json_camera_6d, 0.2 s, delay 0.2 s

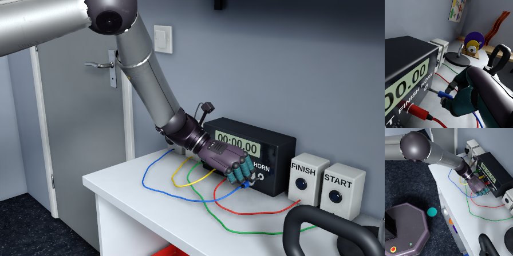R 131 129 930, 47 79 39, 69 -5 -72, 2, tips 17 34 124, 16 58 124, 6 45 64, -10 43 57, -21 42 52. Camera 469, 0 -95 -32
{"arm": {"position": [0.131, 0.129, 0.930], "rotation": [0.551, -0.613, 0.566, 0.688, -0.050, -0.724], "gripper": 0.002, "thumb": [0.017, 0.034, 0.124], "index": [0.016, 0.058, 0.124], "middle": [0.006, 0.045, 0.064], "ring": [-0.010, 0.043, 0.057], "little": [-0.021, 0.042, 0.052]}}

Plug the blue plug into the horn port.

{"arm": {"position": [0.135, 0.127, 0.933], "rotation": [0.551, -0.613, 0.566, 0.688, -0.050, -0.724], "gripper": 0.000, "thumb": [0.018, 0.041, 0.122], "index": [0.017, 0.053, 0.123], "middle": [0.006, 0.045, 0.064], "ring": [-0.010, 0.043, 0.057], "little": [-0.021, 0.042, 0.051]}}
